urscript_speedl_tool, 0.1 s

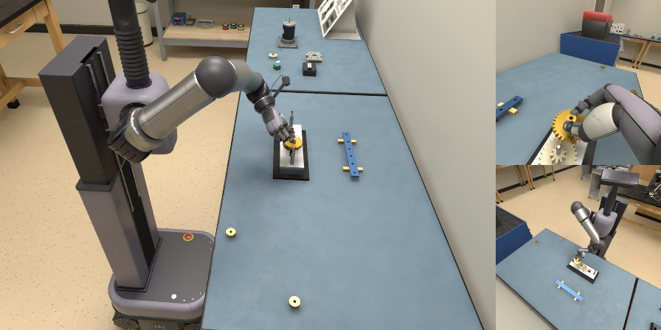R 135 665 869, 66 75 -6, -7 -2 -100, 4, tips 13 26 104, 13 49 106, 6 38 53, -8 36 47. Base. Camera 770, 0 66 75, 100 0 0

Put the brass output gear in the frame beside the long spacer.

speedl(in_tool([-0.038, -0.005, 0.040, 0.00, 0.00, 0.00]), a=5)
rq_move(255)
set_thumb([0.000, 0.000, 0.000])
set_index([0.000, 0.000, 0.000])
set_middle([0.000, 0.000, 0.000])
set_ring([0.000, 0.000, 0.000])
set_base([0.000, 0.000, 0.00])
